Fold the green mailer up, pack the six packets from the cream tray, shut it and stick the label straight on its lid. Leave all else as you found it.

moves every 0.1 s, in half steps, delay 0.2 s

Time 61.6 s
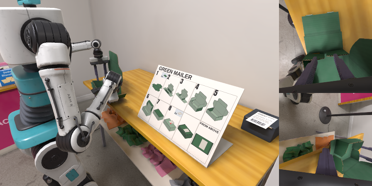C525 R449606461470573562469431566019e448587355 L423605541502600501590498544054e348545530

R515472565
R513486565
R509498563
R503506559
R499512557
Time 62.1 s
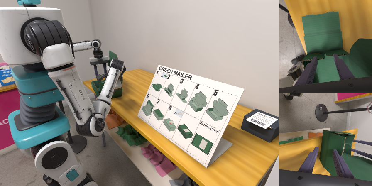C525 R452598478470572562469431565048e454587375 L423605541501600501590498544053e348545530

R495520548
R494524539499500498494
R496530525488500494500
R498534514476502488488
R501536504463502483500
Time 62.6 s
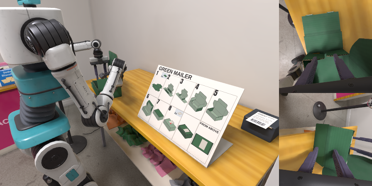C525 R451602490470573562469431566048e455585385 L423605541501600501590498544053e348545530

R503534498455500478492
R505528496456500480500
R505532496460502482500
R505534496475502489500
R503536498486502495500
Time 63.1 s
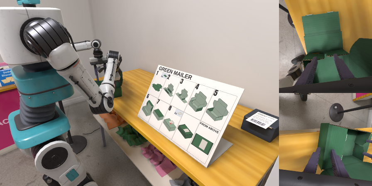C525 R451605492483592536460460583033e458578403 L423605541502600501590498544054e348545530

hold
hold
R506528498496502501500
R506518498502502503500 L496518498497500502506
R507510500516502508500
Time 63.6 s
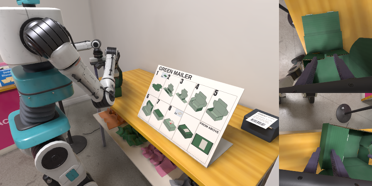C525 R451605492485594531459465584033e459578404 L423605541502600501590498544054e348545530

R507502500528502514500 L494514499498500501512
R504498499538500519500 L494514499
R501498504545500522513 L494518499498500504500
R497496507537502517500
R497494510525502511500
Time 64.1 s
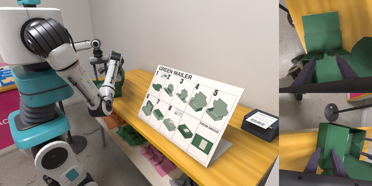C525 R451604492473579554466439572033e455585387 L423604541502600501590498544064e348545530

hold
R500502503504500502500
hold
hold
hold
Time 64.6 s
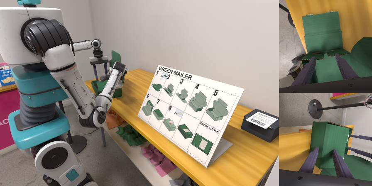C525 R450603493468567567471425560046e452587381 L423604541501600501590498544064e348545530

hold
hold
R498504501
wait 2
R500504503
hold
